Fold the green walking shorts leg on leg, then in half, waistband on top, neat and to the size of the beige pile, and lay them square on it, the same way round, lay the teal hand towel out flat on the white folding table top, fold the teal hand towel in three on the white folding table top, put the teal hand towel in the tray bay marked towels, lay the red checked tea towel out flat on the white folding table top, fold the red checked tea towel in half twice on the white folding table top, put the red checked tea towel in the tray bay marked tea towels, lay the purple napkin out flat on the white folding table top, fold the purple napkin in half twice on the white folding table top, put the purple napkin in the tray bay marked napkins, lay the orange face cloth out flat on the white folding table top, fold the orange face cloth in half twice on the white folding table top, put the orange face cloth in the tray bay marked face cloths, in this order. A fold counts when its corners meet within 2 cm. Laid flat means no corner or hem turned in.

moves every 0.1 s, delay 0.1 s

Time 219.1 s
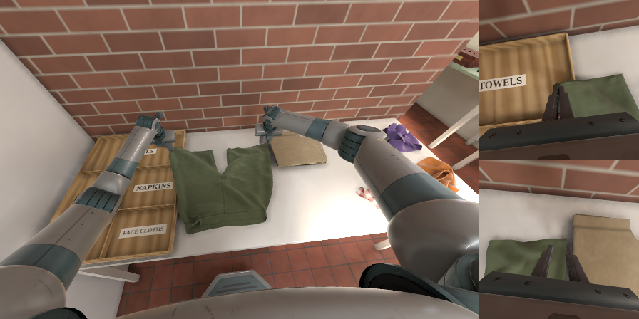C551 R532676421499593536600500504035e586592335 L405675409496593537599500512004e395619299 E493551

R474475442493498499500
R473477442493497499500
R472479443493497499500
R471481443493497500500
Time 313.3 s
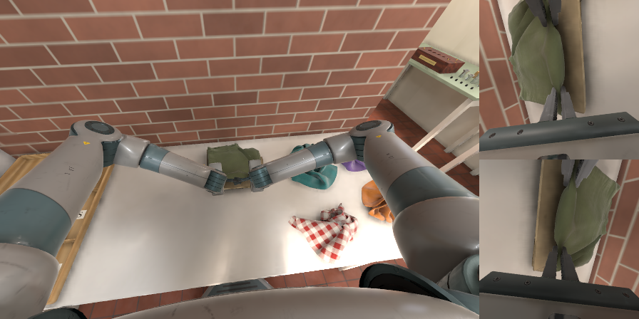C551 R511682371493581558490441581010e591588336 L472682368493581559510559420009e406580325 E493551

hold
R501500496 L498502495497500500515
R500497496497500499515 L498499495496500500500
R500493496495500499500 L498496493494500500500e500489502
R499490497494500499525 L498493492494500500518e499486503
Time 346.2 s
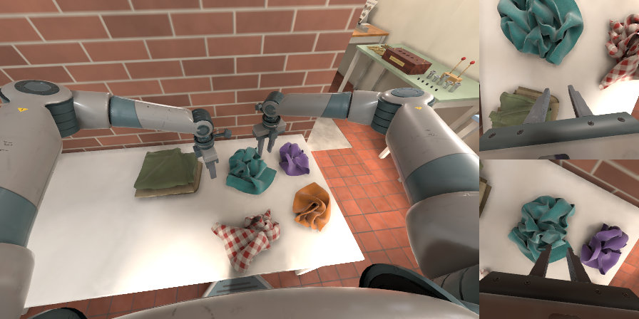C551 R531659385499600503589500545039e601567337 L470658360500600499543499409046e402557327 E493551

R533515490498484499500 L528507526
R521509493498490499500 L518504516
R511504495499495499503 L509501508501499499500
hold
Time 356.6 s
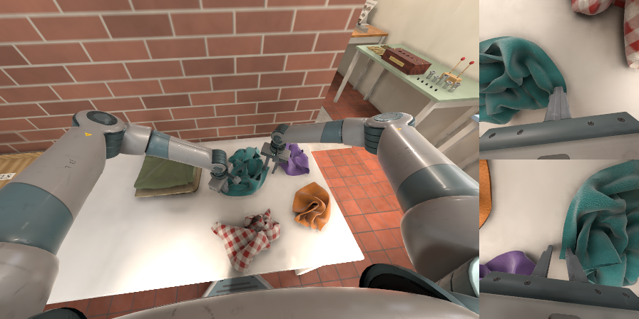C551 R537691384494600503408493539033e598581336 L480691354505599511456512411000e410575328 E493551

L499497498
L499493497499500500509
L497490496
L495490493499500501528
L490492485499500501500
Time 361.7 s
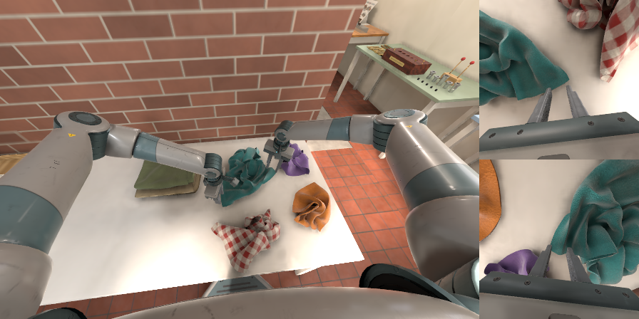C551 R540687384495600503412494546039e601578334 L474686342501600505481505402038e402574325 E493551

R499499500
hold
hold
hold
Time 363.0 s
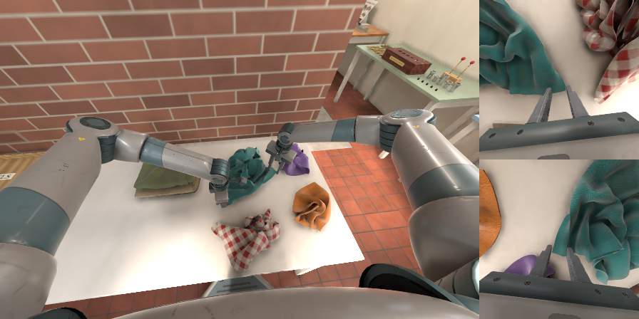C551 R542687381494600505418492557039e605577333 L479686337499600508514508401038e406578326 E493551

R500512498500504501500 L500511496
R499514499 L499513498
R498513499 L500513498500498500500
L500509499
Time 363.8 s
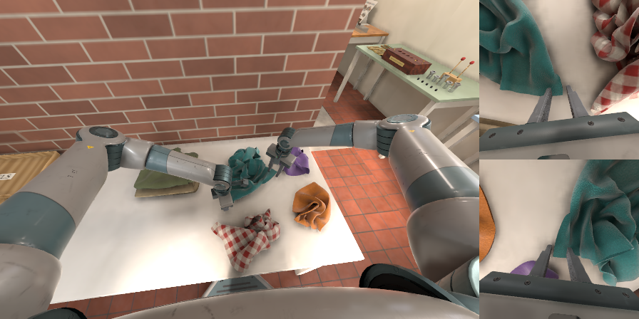C551 R542692381493600506422491562039e604580332 L480692336497600508529509405038e407584325 E493551

R499504499500500500488 L499502500500500500489
R498504499500500500500 L498502500499500500500
R499504499500500499495 L498502500499500500494
hold
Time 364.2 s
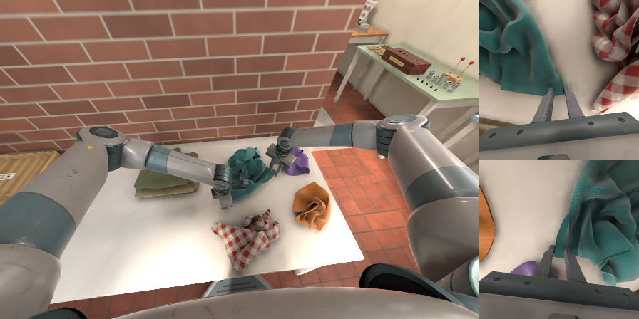C551 R542692381493600505422491562027e604580333 L480692336497600508529509405027e407584325 E493551

R499504500499500499494 L499502500499500500494
hold
R500504499499500499494 L499502500499500500493
hold
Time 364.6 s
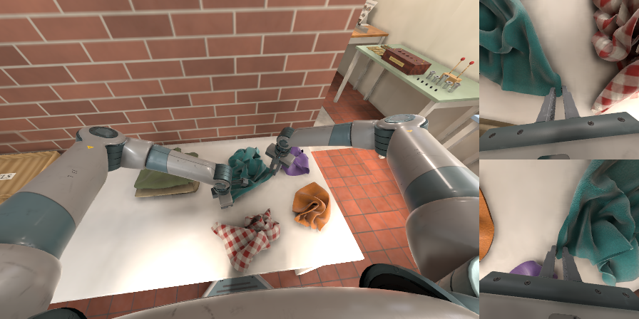C551 R542692382494600505422492562016e603580333 L480692336497600508529508405017e407584325 E493551

R500504498499500498497 L499502500498500499497
hold
L498502500498500499495
hold
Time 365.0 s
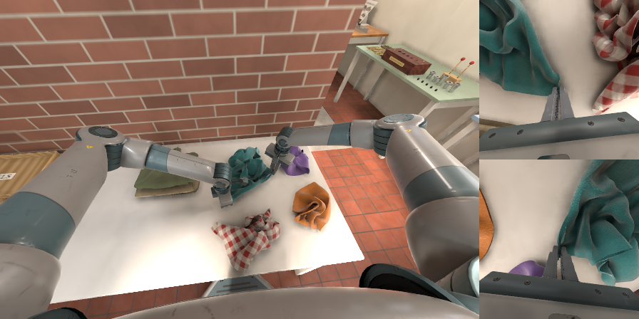C551 R541692382494600505422492562008e603580333 L480692337498600507529507404006e407584325 E493551

R500504498499500499500
L499501499
hold
hold
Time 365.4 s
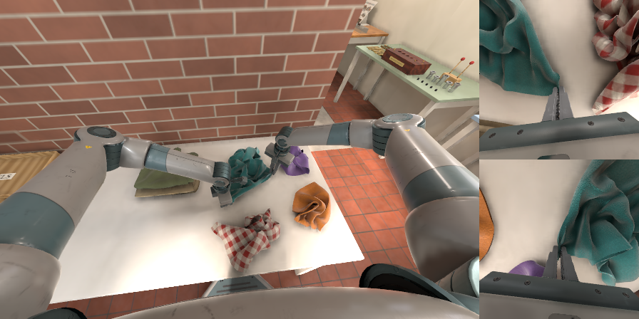C551 R541692382495600504422493562008e602580334 L480692337499600506529506404003e407584325 E493551

R501499498500504499500 L499497500500496501500e502496502
R501493497500509500500 L498491500500492501500
R502485497501515500500 L496483501501486501500
R502476497501519501500 L495475501502482501500
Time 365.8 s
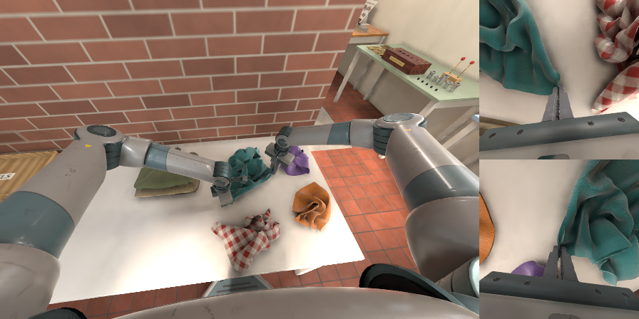C551 R542690381495600505427493568007e603579333 L480690336497600506535506407003e407582324 E493551

R502466497502521502495 L493468502503481501500
R502461497503522502500e516480496 L491464504503483501500
R503456497505520503500e519477494 L488460511505492502500
R503454497506518504500e522476492 L485456520507502504500
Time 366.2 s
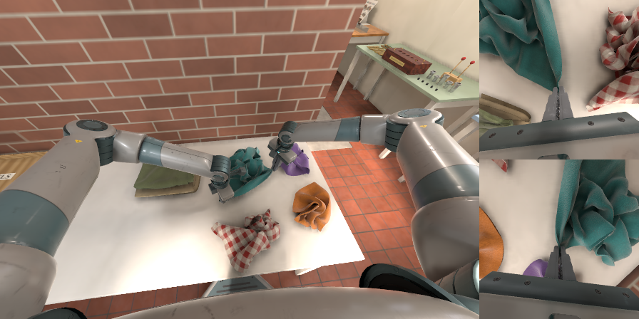C551 R542680381494599509444489582003e609574331 L477679338495599509551510415003e403577325 E493551

R503450496508516505500 L483450527508510505500
R503447494509516505500 L483445531509513505500
R503444492510516505500 L484442531510515505500e488452502
R502443491510516504500 L485442530510515505500e489452501
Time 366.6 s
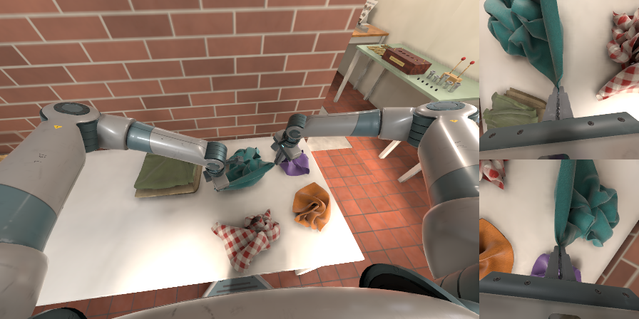C551 R543666379492598518458480589003e616568328 L473666346492598517542519411003e401568326 E493551

R501443490510515504500e519479488 L486442528511515504500e488453499
R501442489511515503500 L486442527511515504500e485455495
R501440488511515503500 L487440527512515503500e485455493
R501441486511515503500 L489442526512515503500
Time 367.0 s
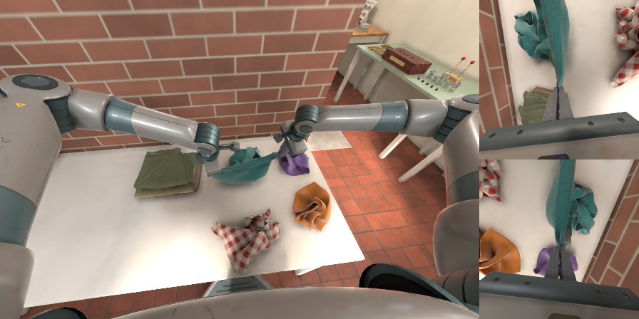C551 R544648377492595530474469591003e623561323 L469647355492595530526531408003e397553325 E493551

R501447487510513502500 L493448522511513503500
R502458489508511502500 L495458517508510502500
R502473493505507501500 L498472511505507502500
L498484506503504501500
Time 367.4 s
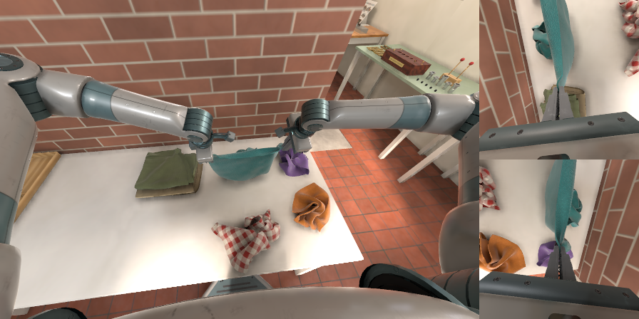C551 R545633373494591542488458590003e628556320 L467633363495591541512541410003e392541323 E493551

R501494498
hold
hold
hold
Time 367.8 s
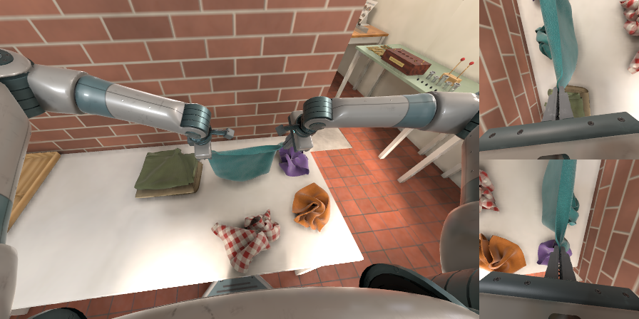C551 R545632373495591542489458590003e628555320 L466631364495591542510542410003e391540322 E493551

hold
hold
hold
hold
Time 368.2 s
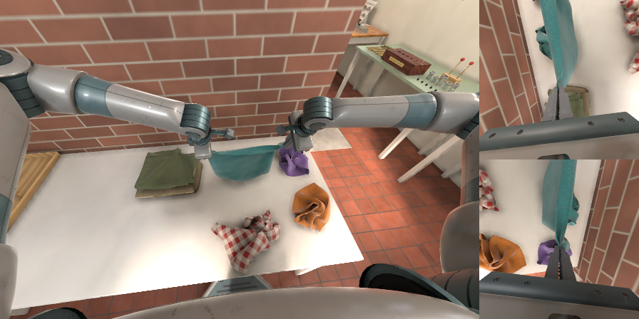C551 R545632373495591542489458590003e628555320 L466631364495591542510542410003e391540322 E493551

hold
hold
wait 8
R499485501503500500500 L498486501503500501500
R499471503507500500500 L497472503506500501500
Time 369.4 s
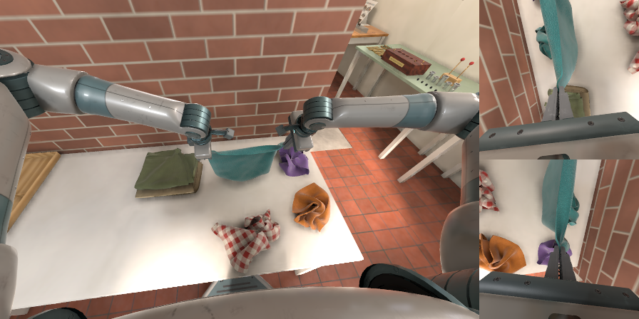C551 R545632373495591542489458590003e628555320 L466631364495591542510542410003e391540322 E493551

R498453506511501501500 L496454506510500501500
R498441507513501501500 L495442507513500502500
R497434507515501501500 L495434508515500502500e497463490
R497431507516500501500 L496432508516500502500e499461490
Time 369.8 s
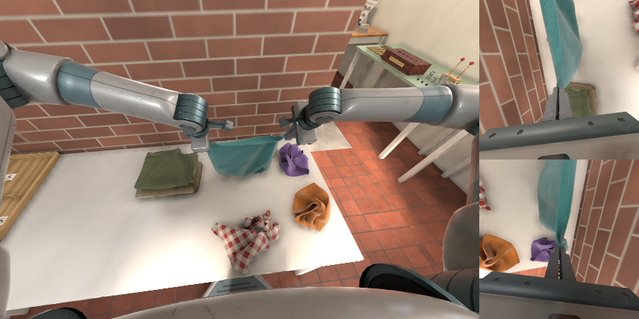C551 R545618375494586551490448585003e630552318 L466618366494586551510551415003e390534321 E493551

R497430507516500502500 L496432508516500502500e500461489
R497429506516500502500 L496431507516499502500e500462488
R496430504515500502500 L497430506515499502500e500463486
R495430503515500501500 L497429506515499502500e499463484
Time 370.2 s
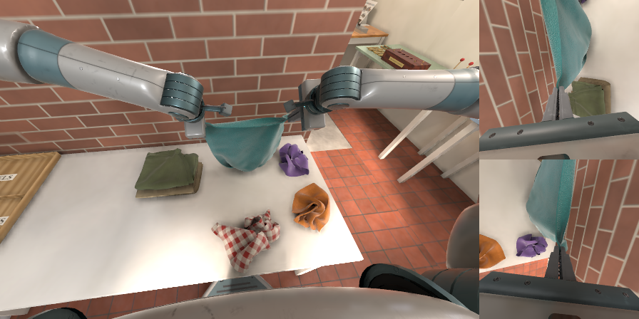C551 R544597377492576565491435575003e632545316 L465597369493576565509565425003e389522317 E493551

R494430502514500501500e498473497 L496428504514500502500
R494428502514500501500e497472497 L496427503514500502500
R495426501514500501500e498471496 L495428503514500502500
R496424501514501502500e498473495 L495428503514500502500
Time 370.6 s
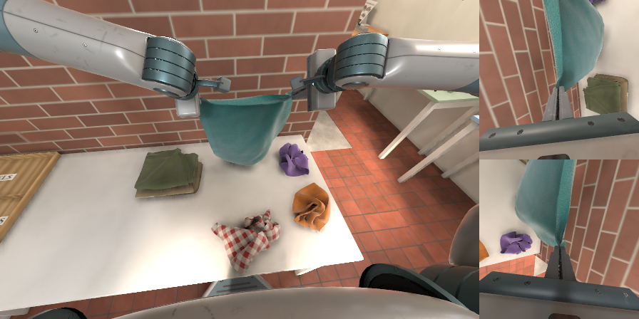C551 R542572379491564576492423563003e632534314 L464572371491564576507577437003e388507310 E493551

R498425502515501502500e499475494 L496428503514500502500
R499428502515500502500e499478493 L498429502514499502500
R500429502515500501500e500479493 L498428502515499502500
R500430501514500501500e499479493 L497431501514499502500
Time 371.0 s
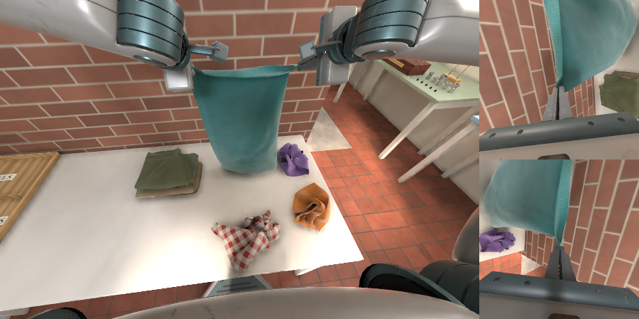C551 R542550380490551585494414551003e632526312 L463550372490552585506585448003e388496304 E493551

R500439500512500501500 L497439500512500502500
R500450500510500501500 L496451499510500501500
R500468500 L497468499
hold
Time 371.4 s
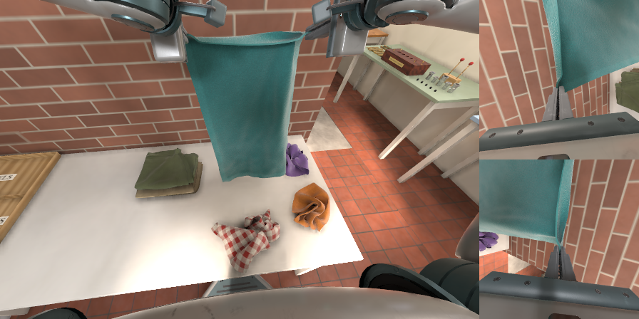C551 R542535380489543590495410542003e632522311 L463534373489543590505590457003e387491299 E493551

hold
hold
hold
hold
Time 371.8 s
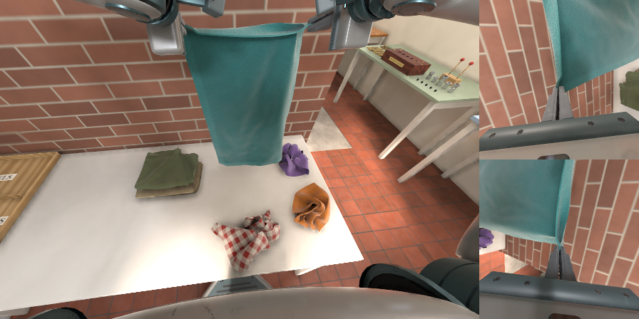C551 R542532381489541591495409540003e632521310 L463532373489541591504591459003e387490298 E493551

hold
R500499498 L498500498
hold
hold
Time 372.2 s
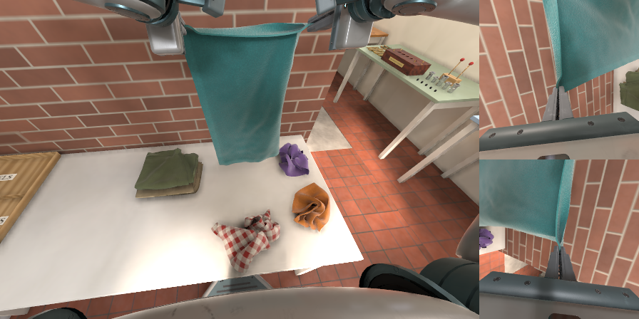C551 R542532380489541591495409540003e632521310 L463531373489541591504591459003e387490298 E493551

hold
hold
hold
hold
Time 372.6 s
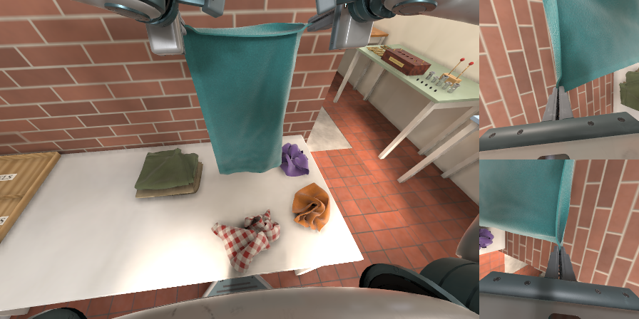C551 R542532380489541591495409540003e632521310 L463531373489541591504591459003e387490298 E493551

hold
hold
hold
hold
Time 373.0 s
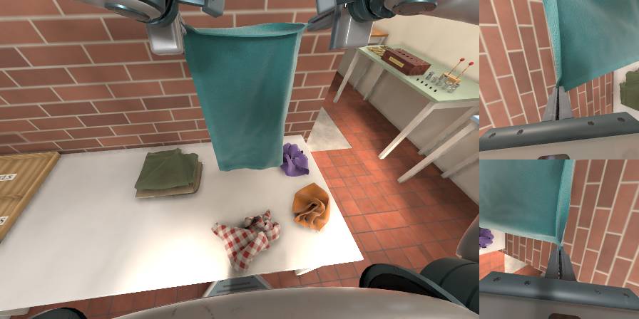C551 R542532380489541591495409540003e632521310 L463531373489541591504591459003e387490298 E493551

hold
B499504500
B499511500
B498518500
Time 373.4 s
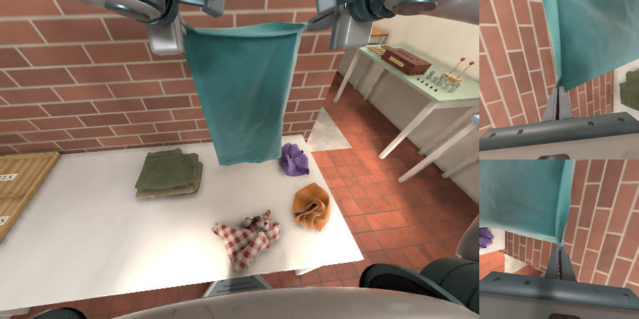C551 R542532380489541591495409540003e630521310 L463531373489541591504591459003e386490297 E493551

B497524500
B496530500
B496536499
B495542499
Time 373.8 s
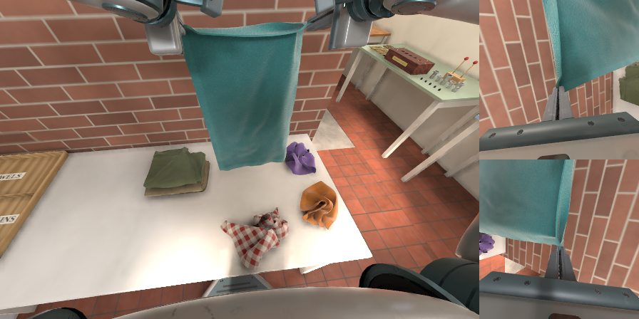C551 R541532380489541591495409540003e633520310 L462531372489541591504591459003e388490298 E493551

B494548500
B494553500
B494557499
B493561499
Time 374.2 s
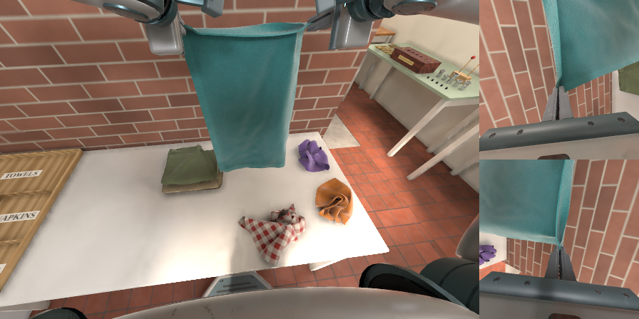C551 R542532380489541591495409540003e634521311 L462531372489541591504591459003e389490298 E493551

B492564500
B492568500
B492570500
B491572499
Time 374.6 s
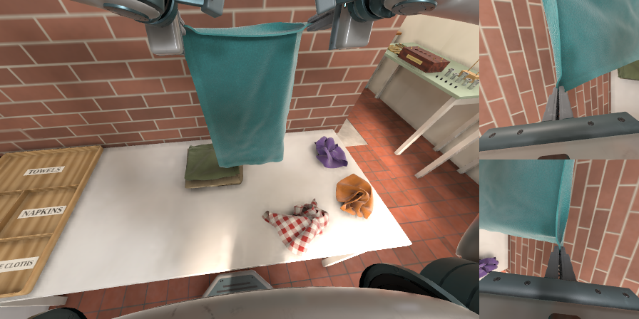C551 R542532380489541591495409540003e631521310 L463531372489541591504591459003e387490298 E493551

B491573499
B491574499
B492574500
B492573500
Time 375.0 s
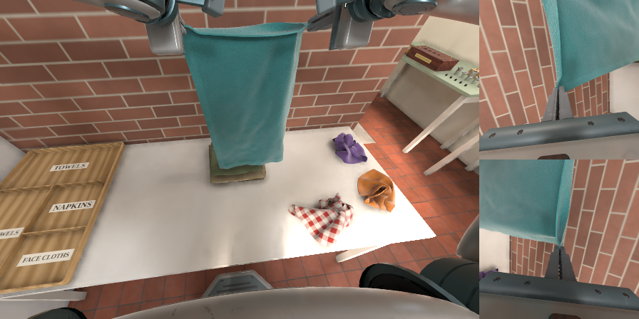C551 R542532380489541591495409540003e636521311 L463531373489541591504591459003e391490299 E493551

B492572499
B491570499
B492567500
B492564500
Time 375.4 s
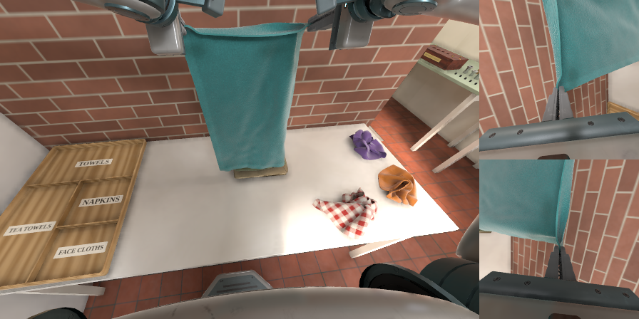C551 R542532380489541591495409540003e636521310 L463532373490541591505591459003e391490299 E493551

B493561499
B493557499
B494552500
B494547500
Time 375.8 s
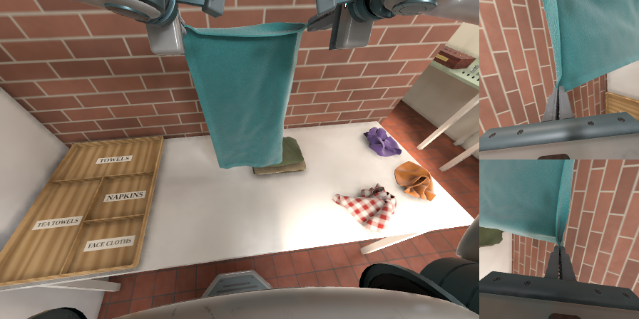C551 R542532381489541591495409540003e633521310 L463532373490541591505591459003e388490298 E493551

B495542500
B496536500
B497530500
B497523499
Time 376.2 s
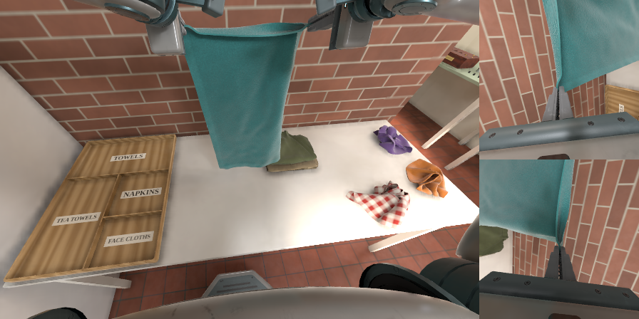C551 R542531381489541591495409540003e633521310 L463531373490541591505591459003e388490298 E493551

B498517499
B499510500
hold
hold
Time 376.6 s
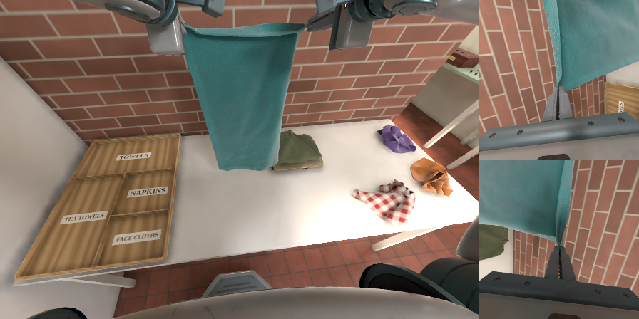C551 R542531381489541591495409540003e633521310 L463532373490541591505591459003e388490298 E493551

R502499499 L502499499
R501499498500500500500 L501499498500500500500
hold
hold
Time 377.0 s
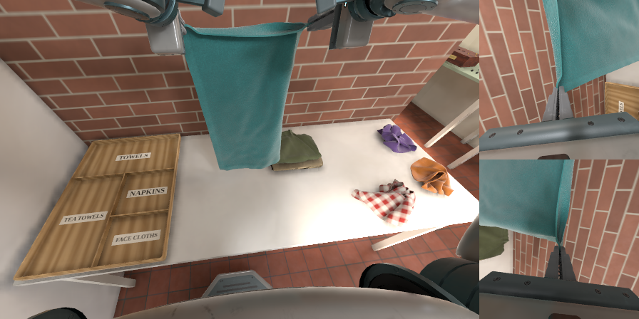C551 R542532380489541591495409541003e631521310 L463531373490541591504591459003e387490298 E493551

hold
hold
hold
hold
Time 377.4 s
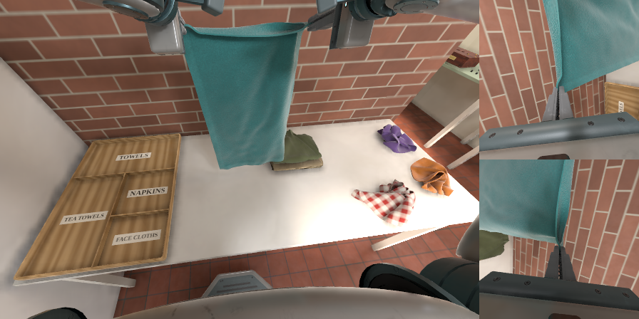C551 R542531380489541591495409541003e632521310 L463531372490541591505591459003e387490298 E493551

hold
hold
hold
hold
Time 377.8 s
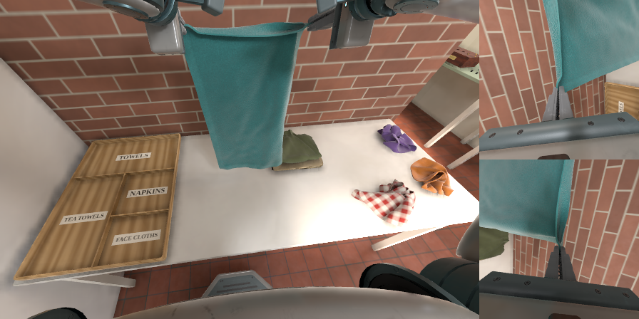C551 R542531380489541591495409541003e632521310 L463531372490541591505591459003e387490298 E493551

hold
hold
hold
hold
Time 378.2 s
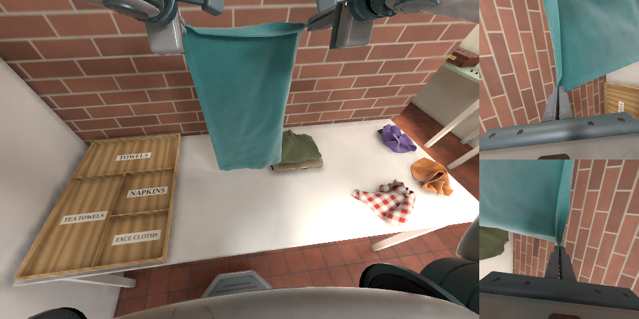C551 R542531380489541591495409541003e632521310 L463531372490541591505591459003e387490298 E493551

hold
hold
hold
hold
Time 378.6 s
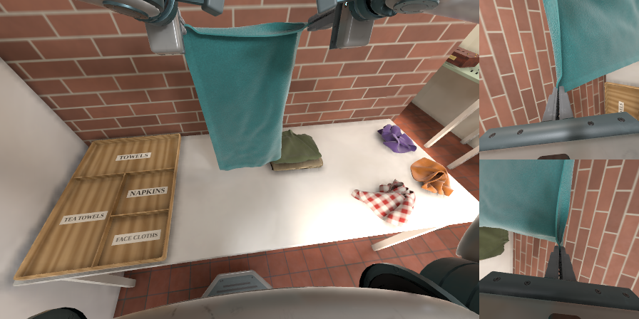C551 R542531380489541591495409541003e632521310 L463531372490541591505591459003e387490298 E493551

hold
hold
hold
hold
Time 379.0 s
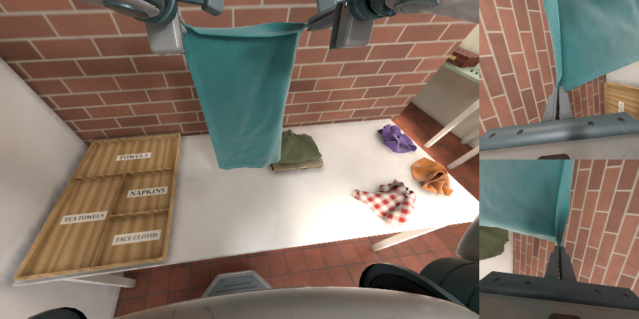C551 R542531380489541591495409541003e632521310 L463531372490541591505591459003e387490298 E493551

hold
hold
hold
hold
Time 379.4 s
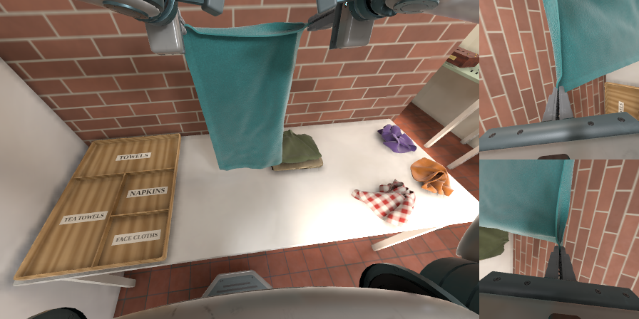C551 R542531380489541591495409541003e632521310 L463531372490541591505591459003e387490298 E493551

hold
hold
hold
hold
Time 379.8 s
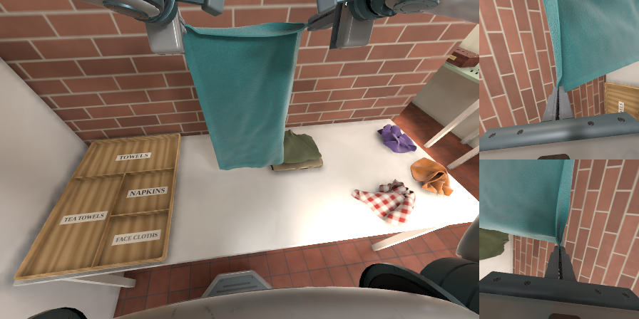C551 R542531380489541591495409541003e632521310 L463531372490541591505591459003e387490298 E493551

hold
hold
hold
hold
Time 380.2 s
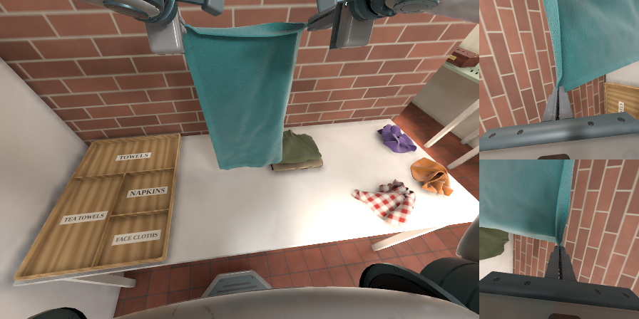C551 R542531380489541591495409541003e632521310 L463531372490541591505591459003e387490298 E493551

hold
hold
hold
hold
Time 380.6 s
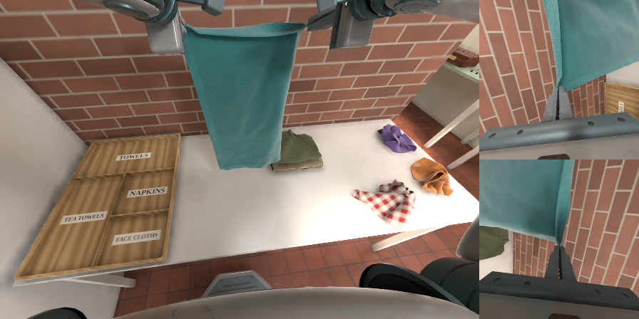C551 R542531380489541591495409541003e632521310 L463531372490541591505591459003e387490298 E493551

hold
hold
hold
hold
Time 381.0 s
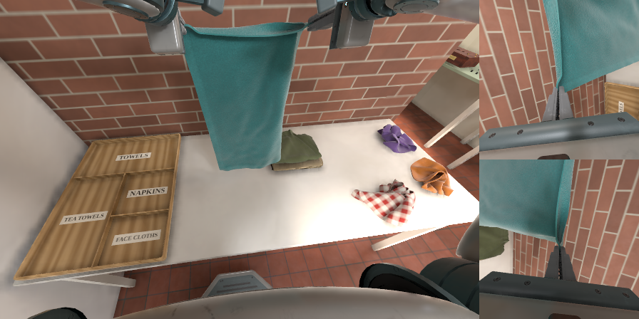C551 R542531380489541591495409541003e632521310 L463531372490541591505591459003e387490298 E493551

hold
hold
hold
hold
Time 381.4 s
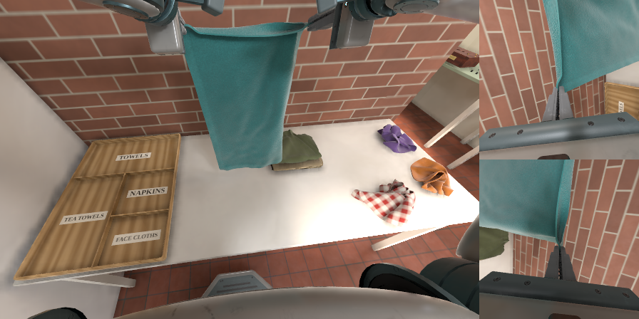C551 R542531380489541591495409541003e632521310 L463531372490541591505591459003e387490298 E493551

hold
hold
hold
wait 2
R493500508 L492500507
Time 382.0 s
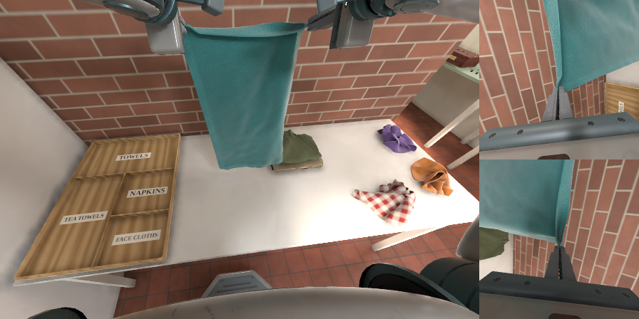C551 R542531380489541591495409541003e632521310 L463531372490541591505591459003e387490298 E493551

R485501518 L485500516
R476503531 L474503529
R468505542 L466507539
R465508549 L462510545501499500500e478524502
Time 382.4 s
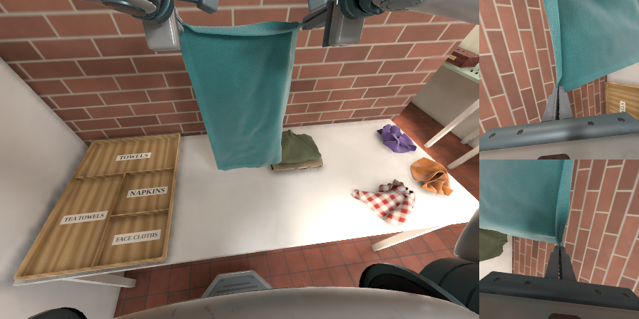C551 R539532385489541590495409541003e628520314 L460531377490541591504591459003e384492298 E493551

R464511551501500500500 L463512547
R468512551e466507529 L466512547
R472513550e468508526 L469511547
R476513549 L471512547
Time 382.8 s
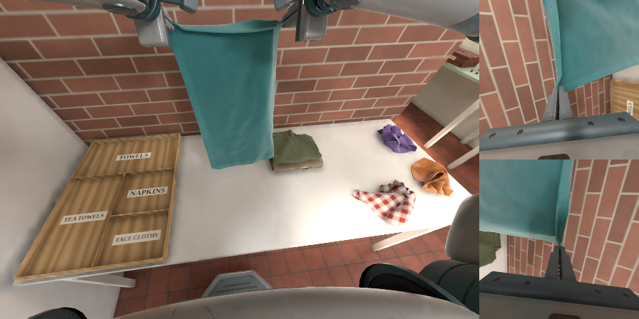C551 R528535400489542590495409541003e618522323 L450534391489541590505591459003e378499298 E493551

R479515549 L471514548501499500500
R480517550 L472518549
R481521550 L473521549e501523515
R481525550501500500500 L475525548
